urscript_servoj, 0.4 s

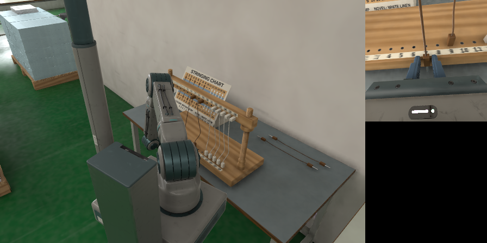R joints -47 73 8 99 -111 64 -11, 517 323 60, 84 -22 -50, -26 -97 0, 24. Torso joints 609. Base. Camera -422 -363 977, 68 49 -55, 58 -81 0
servoj([-0.8185, 1.2816, 0.1451, 1.7309, -1.9383, 1.1187, -0.1999])
rq_move(199)
set_torso([0.609])
set_base([0.000, 0.000, 0.0000])

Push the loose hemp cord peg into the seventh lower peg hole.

servoj([-0.8180, 1.2847, 0.1438, 1.7274, -1.9394, 1.1172, -0.2005])
rq_move(255)
set_base([0.000, 0.000, -0.0001])
